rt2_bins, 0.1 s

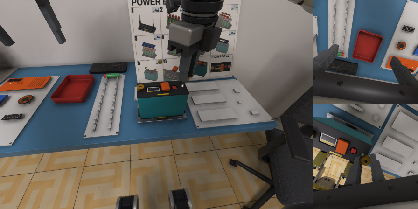R 382 -114 142, 0 0 -100, 62 -79 0, 19. L 463 250 214, 0 0 -100, 0 100 0, 110. Base. Camera 118 -8 328, 67 -7 -74, -11 -99 0

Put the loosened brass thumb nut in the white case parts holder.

0 135 118 128 128 128 87 220 128 128 128 128 128 128 0 128 128 128
